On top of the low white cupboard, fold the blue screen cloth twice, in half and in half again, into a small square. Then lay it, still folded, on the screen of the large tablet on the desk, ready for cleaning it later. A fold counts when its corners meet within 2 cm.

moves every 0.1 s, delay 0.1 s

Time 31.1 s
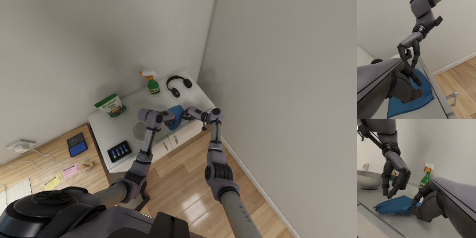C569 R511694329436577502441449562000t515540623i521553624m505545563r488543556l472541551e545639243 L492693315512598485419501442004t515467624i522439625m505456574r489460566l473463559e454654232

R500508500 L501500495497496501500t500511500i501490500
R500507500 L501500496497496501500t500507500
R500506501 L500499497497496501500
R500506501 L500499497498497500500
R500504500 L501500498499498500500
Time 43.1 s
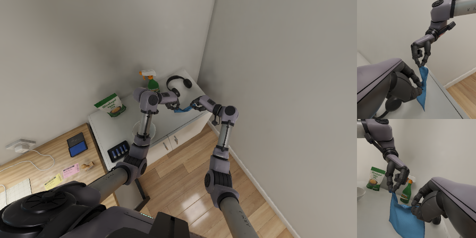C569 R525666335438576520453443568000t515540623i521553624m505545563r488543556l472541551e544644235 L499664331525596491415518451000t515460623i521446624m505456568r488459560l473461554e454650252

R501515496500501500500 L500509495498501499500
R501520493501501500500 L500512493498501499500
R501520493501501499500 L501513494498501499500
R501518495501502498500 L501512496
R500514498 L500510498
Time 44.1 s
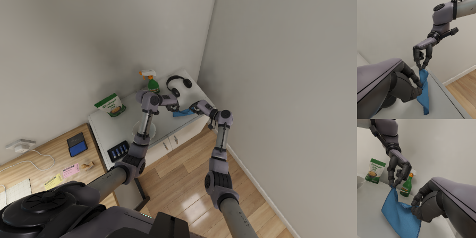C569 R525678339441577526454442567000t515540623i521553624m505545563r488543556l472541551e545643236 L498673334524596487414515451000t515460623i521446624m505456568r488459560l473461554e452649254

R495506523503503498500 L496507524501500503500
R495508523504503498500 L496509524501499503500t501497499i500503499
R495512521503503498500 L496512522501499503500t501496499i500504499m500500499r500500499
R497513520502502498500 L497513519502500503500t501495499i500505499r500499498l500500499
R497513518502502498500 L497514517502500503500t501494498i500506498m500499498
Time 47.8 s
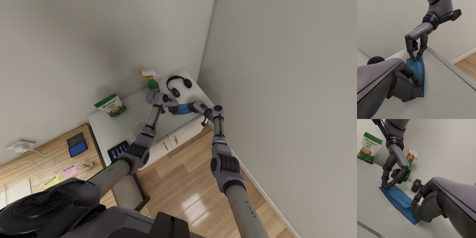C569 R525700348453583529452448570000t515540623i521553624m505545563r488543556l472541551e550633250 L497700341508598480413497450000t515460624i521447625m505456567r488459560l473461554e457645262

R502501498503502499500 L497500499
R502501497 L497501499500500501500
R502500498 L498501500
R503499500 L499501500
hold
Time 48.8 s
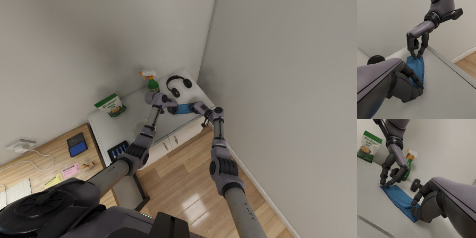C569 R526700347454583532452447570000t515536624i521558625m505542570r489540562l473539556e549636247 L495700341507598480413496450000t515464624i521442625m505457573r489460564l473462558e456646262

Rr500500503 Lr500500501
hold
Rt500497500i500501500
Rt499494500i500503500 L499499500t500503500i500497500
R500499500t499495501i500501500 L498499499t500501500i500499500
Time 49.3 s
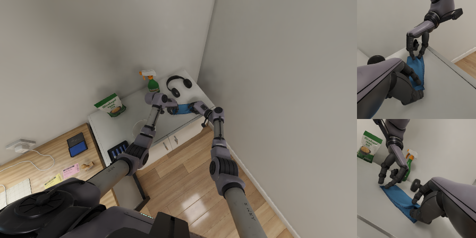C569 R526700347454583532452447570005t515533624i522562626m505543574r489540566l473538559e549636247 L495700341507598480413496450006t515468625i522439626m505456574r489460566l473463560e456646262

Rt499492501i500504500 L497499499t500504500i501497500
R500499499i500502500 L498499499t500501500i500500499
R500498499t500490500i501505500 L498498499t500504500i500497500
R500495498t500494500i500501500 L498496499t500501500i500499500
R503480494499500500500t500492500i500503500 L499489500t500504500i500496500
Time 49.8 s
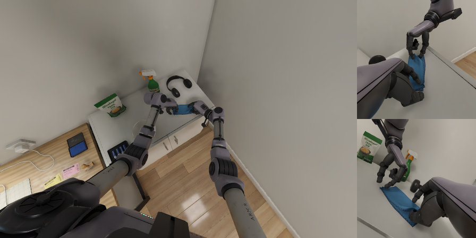C569 R527697347454583532452447570017t515523624i522566626m505543574r489540566l473538559e548637245 L494698340507598480413496450011t515472625i522435626m505456574r489460566l473463560e455646261

R508465488498500499500t500495500i500505500 L500481500t500506500i501494500
R516466477497500498500i501507500 L500478502501501500500t500508500i501491500
R524476465495500497500 L501478505502502500500
R528484459494501496500 L502481510503503501500t500504500
R530486456494500496500 L502484515504505501500i500499500
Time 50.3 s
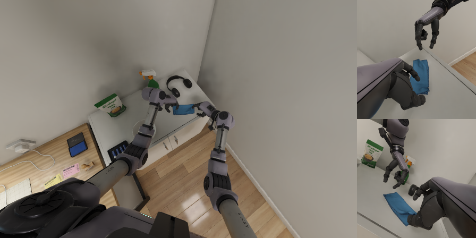C569 R537683332459587526451454574024t515519624i523573626m505543574r489540566l473538559e544648227 L494688343506598483412498453023t515480625i523426626m505456574r489460566l473463560e455645263

R530489457493500496500 L502489517505505501500
R530490457493500496500t500501500 L502492519506505502500
R531491455493500496500 L502494519506506502500
R531491455493500497500 L502495518505506502500
R530491457493500497500 L502496518505506502500
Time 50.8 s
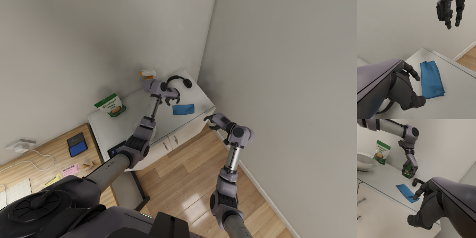C569 R553678308466593516449467579024t515520624i523573626m505543574r489540566l473538559e553654209 L495684353502600492407499462024t515481625i523426626m505456574r489460566l473463560e458640271

R530491457493500496500 L502495518506506502500
R524493465495499497500 L501496515505504501500
R516496476496499498500 L500498510503503501500
R509498488 L500499506502502500500
R503499497
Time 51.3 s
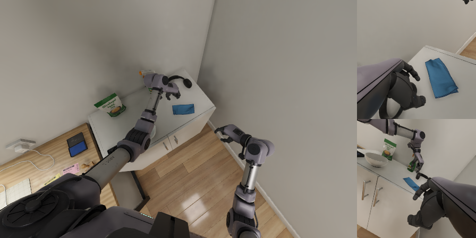C569 R564675291471595508447477582024t515520624i523573626m505543574r489540566l473538559e566653195 L495682360500600500405500469024t515481625i523426626m505456574r489460566l473463560e459636277

hold
hold
L489502490503497495500
R500500500 L479503481505494489500
L474504476505494487500
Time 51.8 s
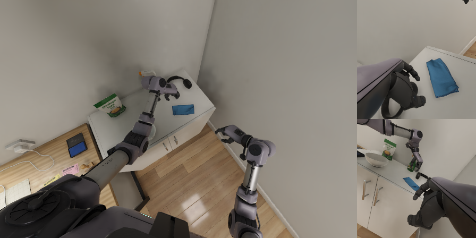C569 R565675291471595508447477582024t515520624i523573626m505543574r489540566l473538559e567653195 L491683357508600504407508465024t515481625i523426626m505456574r489460566l473463560e452642270

L474503477506494486500
L476503478506494486500
L476504477506494486500
L476504477506494486500
L477503478506494487500
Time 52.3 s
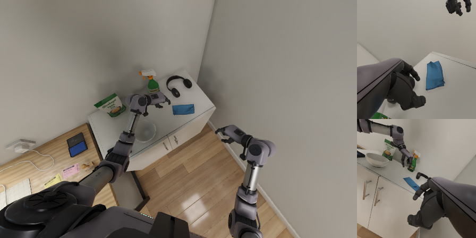C569 R564675291471595508447477582024t515520624i523573626m505543574r489540566l473538559e567653195 L479684345531594517416535458025t515481625i523426626m505456574r489460566l473463560e428651250

L482502483504495489500
L488502488503497492500
L495501495
hold
hold
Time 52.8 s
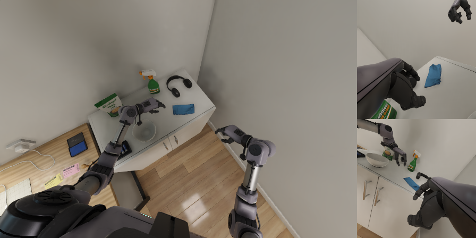C569 R564675291471595508447477582024t515520624i523573626m505543574r489540566l473538559e567653195 L474684340540588524423547456025t515481625i523426626m505456574r489460566l473463560e417650241

hold
hold
L502500499 B501501501
L506500498500501500500 B502501504
L509500498 B502502507
L512500497500502500500 B503504510
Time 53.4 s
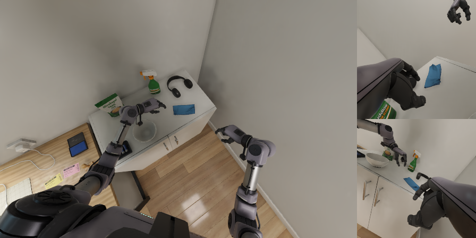C569 R565675291471595508447477582024t515520624i523573626m505543574r489540566l473538559e567653195 L476685339540588523423547456025t515481625i523426626m505456574r489460566l473463560e419651241

L515500495500503500500 B505505513
L517499495500503500500 B506505516
L521499495500503500500 B507506517
L523500492500504500500 B507506519
L523500492500504500500 B507507521
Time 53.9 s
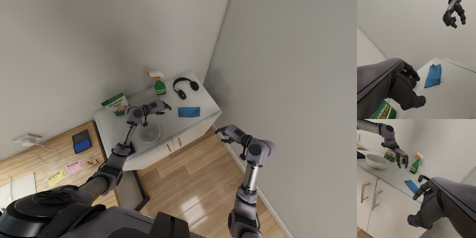C569 R564675291471595508447477582024t515520624i523573626m505543574r489540566l473538559e567653195 L486685336542588521420547461025t515481625i523426626m505456574r489460566l473463560e428653240

L524500491500504500500 B508508522
L525500490500505500500 B509508522
L525500490500505500500 B509508522
L524500490500504500500 B508507522
L523500488499504500500 B507507522
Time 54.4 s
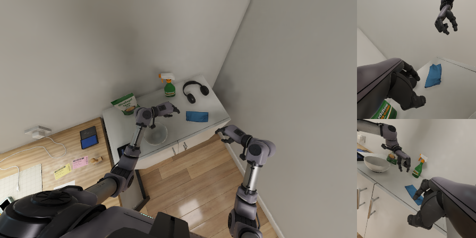C569 R564675291471595508447477582024t515520624i523573626m505543574r489540566l473538559e567653195 L500685330543588518418547468025t515481625i523426626m505456574r489460566l473463560e441654238

L522500489500504500500 B507507521
L521500490500504500500 B507507519
L519500491500504500500 B507506517
L517500491500503500500 B506505515
L514500492499502500500 B505504513
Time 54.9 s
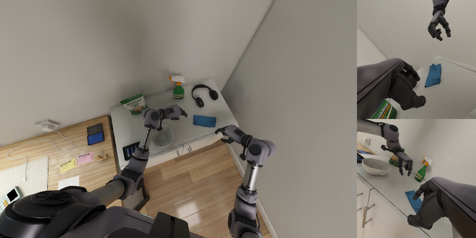C569 R564675291471595508447477582024t515520624i523573626m505543574r489540566l473538559e567653195 L511685324545588514416547474025t515481625i523426626m505456574r489460566l473463560e452654235

L510500494500502500500 B504504510
L508500496500502500500 B503503508
L505500497 B502502505
hold
hold
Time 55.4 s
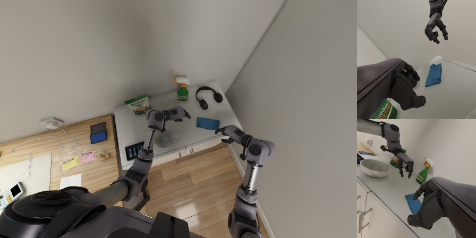C569 R564675291471595508447477582024t515520624i523573626m505543574r489540566l473538559e567653195 L515685322545588513415547476025t515481625i523426626m505456574r489460566l473463560e456654234

hold
hold
R500501502500501499500i500499500
R502506513498505495500t500504500i499496500
R504512525496510491500t500505500i499495500
R503514531495513490500t500505500i499495500
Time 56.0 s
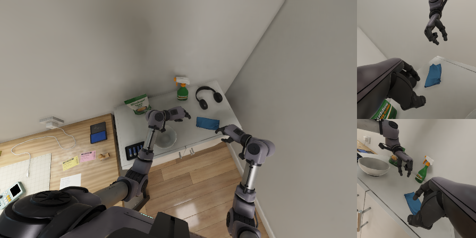C569 R565677295476597508450481585021t515521624i523571626m505543574r489540566l473538559e560654202 L515685322545588513415547476025t515481625i523426626m505456574r489460566l473463560e455654234

R504514531495513489500t500501500i500498500
R504514530495512488500t501504499i500494499m500500499r500500499
R504513529495512488500t500501500i500499500m500501500r500500499
R503511524496510490500t500501500i500498500
R501507516498507493500t500505500i500495499m500500499r500500499l500500499
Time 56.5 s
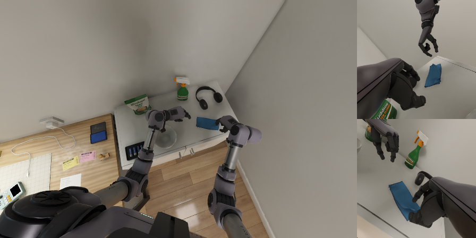C569 R568684311495600501469497595013t515526624i522565625m505544574r489540565l473538559e545651218 L514685322545588513415547476025t515481625i523426626m505456574r489460566l473463560e456654234

R501503507t500501500i500501500m500500501r500500501l500500501
Rr500500501
Rt500498500m500500501l500500501
hold
R500501500501500500500
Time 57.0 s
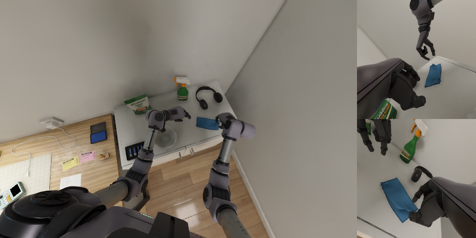C569 R569686313500600500473500596013t515527624i522566626m505544575r489540566l473538560e543651220 L514685322545588513415547476025t515481625i523426626m505456574r489460566l473463560e455654234

R501506501506502503500t500504499i499495499m500500499r500500499l500500499
R502512501512504507500t500501500i500499500m500500499r500500499
R503515500515504509500t500503500i500497500
R503516501515504509500t500499501i500502501m500500501r500500501
R502519502513504507500m500500501r500500501l500500501
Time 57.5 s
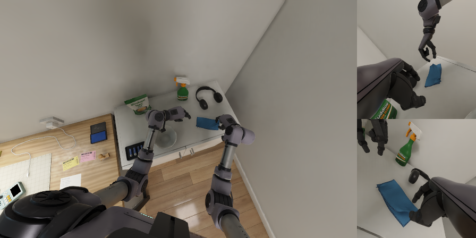C569 R569691315490598518479480596010t515529624i522564625m505544574r489540565l473538559e547653210 L514685322545588513415547476025t515481625i523426626m505456574r489460566l473463560e455654234

R502520501510503505500
R501518501t500499500i500501500
R500512500502501501500
R499505501
R499502500t500502500i500497500
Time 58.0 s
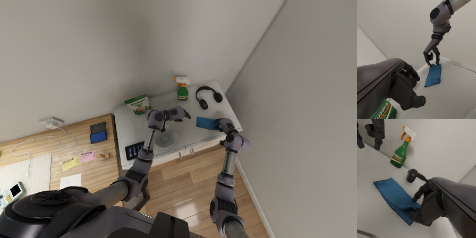C569 R570699316485594530484468593012t515527624i522566626m505544575r489540566l473538560e549654206 L514685322545588513415547476025t515481625i523426626m505456574r489460566l473463560e455654234

Rt500505499i499495499m500500499r500500499l500500499
R499501501t500502500i500498500r500500499
R499501502t500503500i500497500r500499500
R499501502t500502499i499496499r500500499
R500501502t500500501i500498500m500500501r500500501
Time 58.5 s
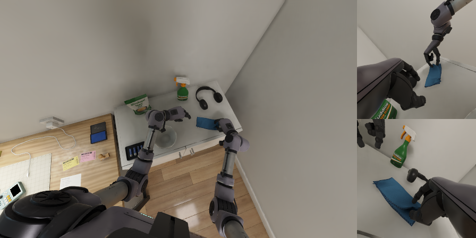C569 R569699316485594530484468593007t515531624i522562626m505544574r489540566l473538559e549654207 L514685322545588513415547476025t515481625i523426626m505456574r489460566l473463560e456654234

R500501502t500502500i500497500l500500501
Rt500503501i500497501r500500501
R499500501t500505500i500496500
Rt500505500i500495500
Rt500506500i499494500
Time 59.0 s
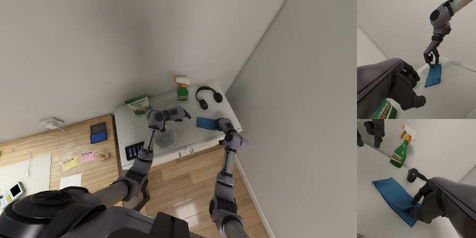C569 R569700317485594530484468593000t515535625i521557626m505544575r489540566l473538560e549654208 L514685322545588513415547476025t515481625i523426626m505456574r489460566l473463560e456654234

R500501500t500505500i500494500
Rt500505500i499493499
Rt500506500i499493498
Rt500508499
Rt501506498i500496498
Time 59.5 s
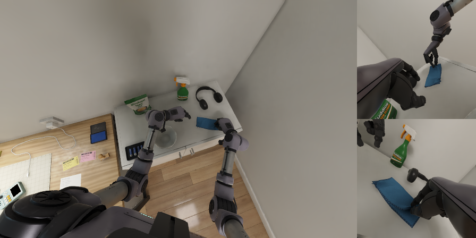C569 R569700317485594530484468593000t514538626i521551626m505544575r489540566l473538560e549654208 L514685322545588513415547476025t515481625i523426626m505456574r489460566l473463560e455654234

Rt502511496i499490496m500500498r500500498l500500498
Rt502515495i499486495m500500497r500500497
Rl500500497
Rm500500497r500500497
Rm500500497r500500497l500500498
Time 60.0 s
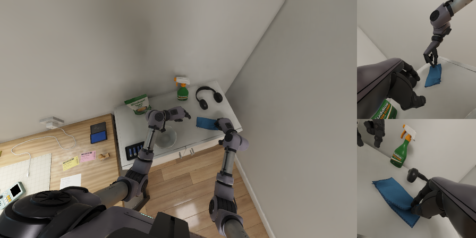C569 R569700317485594530484468593000t513540625i521551626m505544572r489540563l473538557e549654208 L514685322545588513415547476025t515481625i523426626m505456574r489460566l473463560e455654234

Rm500500497l500500498
Rm500500497r500500497l500500498
Rm500500497l500500498
Rm500500497r500501497l500501498
Rm500500497l500501498
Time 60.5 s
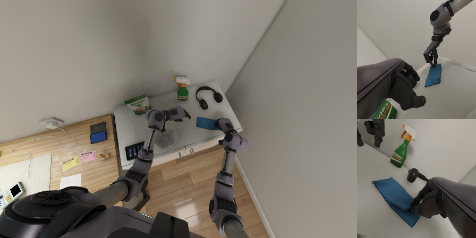C569 R569700317485594530484468593000t513540625i521551626m505544566r488541558l473538554e549654208 L514685322545588513415547476025t515481625i523426626m505456574r489460566l473463560e455654234

Rm500500497r500501498l500501498
Rr500501498l500501498
Rm500501498
Rr500501499l500501499
Rr500501499l500501499
hold
R500498501497500500500r500501500
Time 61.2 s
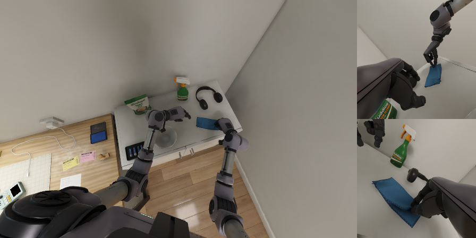C569 R569700317485594530484468593000t513540625i521551626m505545563r488543556l472540551e549654208 L514685322545588513415547476025t515481625i523426626m505456574r489460566l473463560e455654234

R499496504490499499500
R499493506485499499500
R499492508482500499500
R499493508481500498500
R498493509481500498500
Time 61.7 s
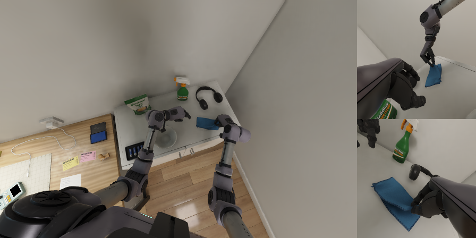C569 R569697319487599500483497599000t513540625i521551626m505545563r488543556l472540551e548650221 L514685322545588513415547476025t515481625i523426626m505456574r489460566l473463560e456654234

R498494509481500499500
R498495509481500499500
R498497509481500499500
R498499509481500499500
R499500508481500498500
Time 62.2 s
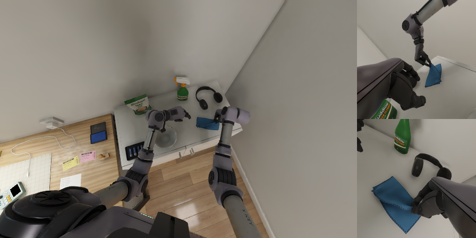C569 R568695322488594469483529594000t513540625i521551626m505545563r488543556l472540551e549640241 L514685322545589513415547476025t515481625i523426626m505456574r489460566l473463560e456654234

R499500507481500498500
R498501506482501499500
R499501506484501499500
R500501504489501499500
R500500501495500499500
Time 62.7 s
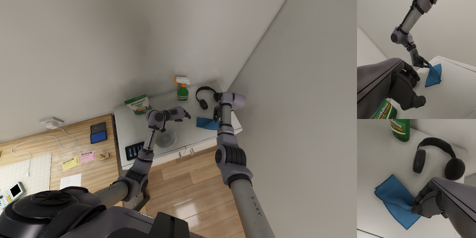C569 R567695325489580441486557581000t513540625i521551626m505545563r488543556l472540551e554622260 L514684322545588513415547476025t515481625i523426626m505456574r489460566l473463560e456654234

hold
R499501499500500500500
hold
hold
hold
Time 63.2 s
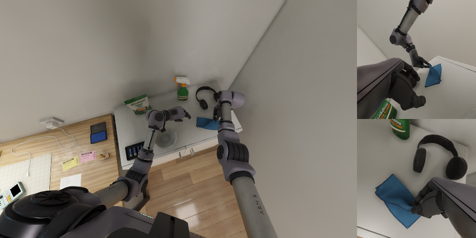C569 R567695324489580441486558580000t513540625i521551626m505545563r488543556l472540551e554621261 L514685322545588513415547476025t515481625i523426626m505456574r489460566l473463560e455654234

hold
R501497501502506500500
R502494502504512500500
R503494501505515500500
R502493501505516500500
R501494501504516500500
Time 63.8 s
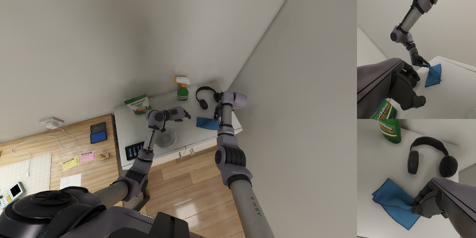C569 R568693326479583448501553585000t513540625i521551626m505545563r488543556l472540551e552629254 L514685322545588513415547476025t515481625i523426626m505456574r489460566l473463560e455654234

R501495501504515500500
R502496500504514499500
R502496499504513499500
R500498500503508500500
hold
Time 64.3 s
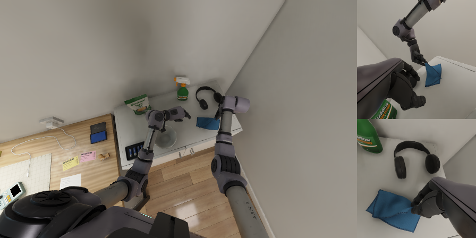C569 R568690326468587462524546586000t513540625i521551626m505545563r488543556l472540551e550635248 L514685322545588513415547476025t515481625i523426626m505456574r489460566l473463560e455654234

hold
hold
hold
R500502503502497499500
R499504508505494498500
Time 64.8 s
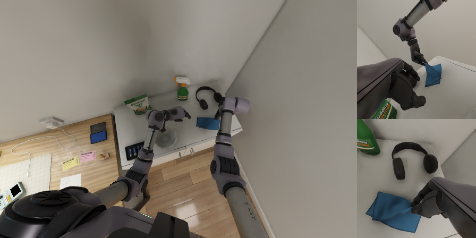C569 R568691327469588464523544587000t513540625i521551626m505545563r488543556l472540551e550635248 L514685322545588513415547476025t515481625i523426626m505456574r489460566l473463560e455654234

R498506510506493498500
R498508510507493499500
R498508510507493499500
R498508509507493499500
R498508508507494499500
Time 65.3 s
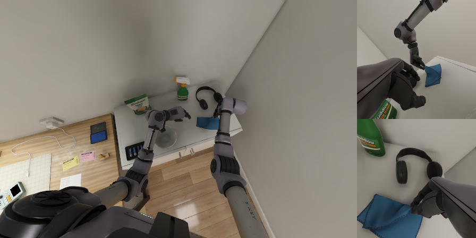C569 R567695333476593472511531594000t513540625i521551626m505545563r488543556l472540551e550634249 L514685322545588513415547476025t515481625i523426626m505456574r489460566l473463560e456654234

R499508506506494499500
R499506503504496499500
hold
hold
hold
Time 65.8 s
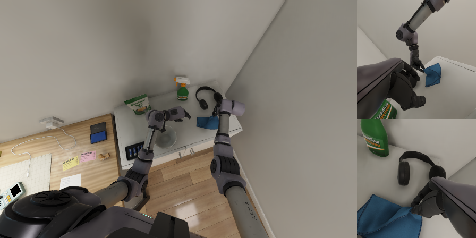C569 R567697335478594475507527596000t513540625i521551626m505545563r488543556l472540551e550634248 L514685322545588513415547476025t515481625i523426626m505456574r489460566l473463560e456654234

R500495499497497501500
R500491497493495502500
R501489495490494501500
R500491492489493500500
R501492490489493500500
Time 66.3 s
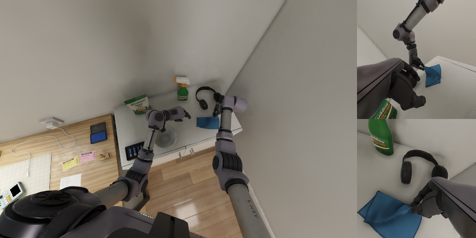C569 R567693332480590461498539592000t513540625i521551626m505545563r488543556l472540551e552630253 L514685322545588513415547476025t515481625i523426626m505456574r489460566l473463560e455654234

R501494488488493500500
R502498487489493499500
R502501488491493499500
R503504488491494499500
R503506489491495498500
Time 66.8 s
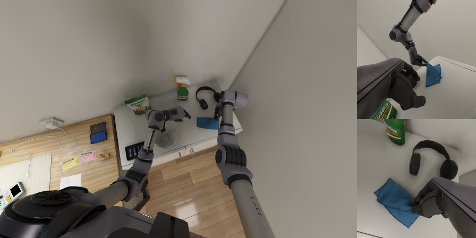C569 R568692324487581442488556582000t513541625i521551626m505545563r488543556l472540551e554624258 L514685322545588513415547476025t515481625i523426626m505456574r489460566l473463560e456654234

R503506493493497499500
R501507495495499499500
R501504497497500499500
hold
hold
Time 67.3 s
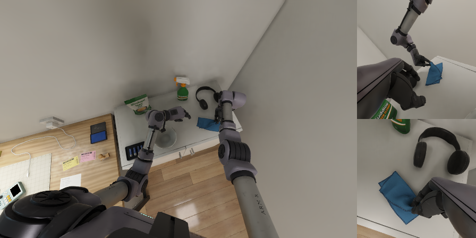C569 R569695321490576435487563576000t513541625i521551626m505545563r488543556l472540551e555619262 L514685322545588513415547476025t515481625i523426626m505456574r489460566l473463560e456654234

hold
hold
R501504498503499499500
R502508496505499499500
R501509494505499499500
R501507496505499499500
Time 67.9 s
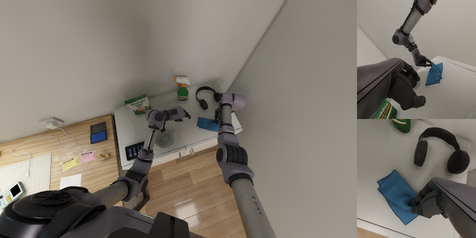C569 R570697320492579440487559580000t513541625i521551626m505545563r488543556l472540551e554626257 L514685322545588513415547476025t515481625i523426626m505456574r489460566l473463560e455654234

R499506499507499499500
R498505502509499500500
R498504502512499500500
R500502501514499500500
R500502497516499500500
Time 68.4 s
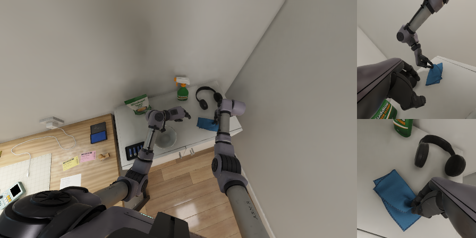C569 R569700321493590456485543589000t513541625i521551626m505545563r488543556l472540551e550636247 L514685322545588513415547476025t515481625i523426626m505456574r489460566l473463560e455654234

R501501493518498500500
R501501490519499499500
R502501489519499499500
R502501491518499500500
R502501493516500501500
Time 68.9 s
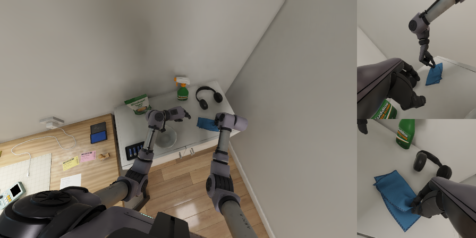C569 R570701318495600493483506598000t512541625i521551626m505545563r488543556l472540551e546648226 L514685322545588513415547476025t515481625i523426626m505456574r489460566l473463560e455654234

R501500496510500501500
hold
R500500501
hold
hold
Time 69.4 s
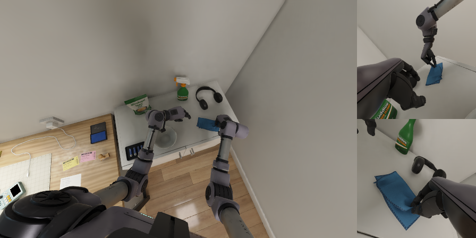C569 R570701317495600498483501599000t512541625i521551626m505545563r488543556l472540551e546650221 L514685322545588513415547476025t515481625i523426626m505456574r489460566l473463560e455654234

hold
R500499500t503510497i499490496m500499502r500499502l500499502
R500498500t503503498i500498498m500499506r500497506l500499504
R500498500t503502499i500500499m500497509r500499507l501497506
R500497500t502498499i500503499m500499508r500499506l500498507
R500496500t503499500i500502500m500500506r500499505
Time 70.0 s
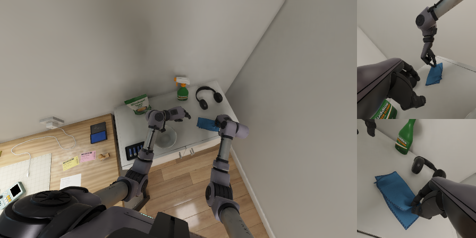C569 R570700317495600498483501599000t513540624i521553625m505542570r489541562l473538556e546650222 L514685322545588513415547476025t515481625i523426626m505456574r489460566l473463560e455654234

R500496500t502495500i500505500
R500494500502501500500t501492500i501507500
R500487499508501501500t500490500i501509500
R501481497514500502500t499489500i501510500
R504483495517500503500
